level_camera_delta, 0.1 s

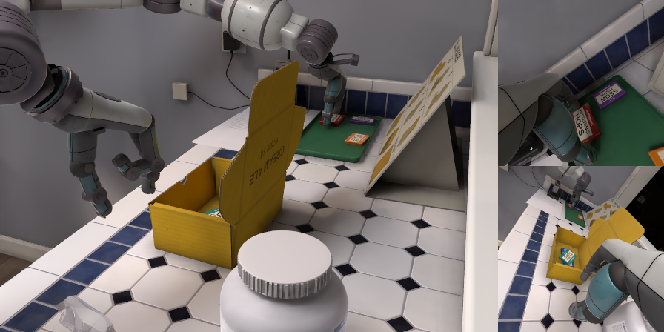R -168 308 607, 6 100 6, 70 -8 71, 31, tips 21 22 154, 22 93 154, 9 54 93. L 234 443 1354, 1 100 2, -40 2 -92, 57, tips 21 -5 153, 21 -111 155, 9 -54 93. Base. Camera 474, 0 41 91, 100 0 0

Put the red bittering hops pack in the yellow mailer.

R500500500t500500500i500500500m500500500 L500503501500500500497t500497500i500500500m500500500 B500500500
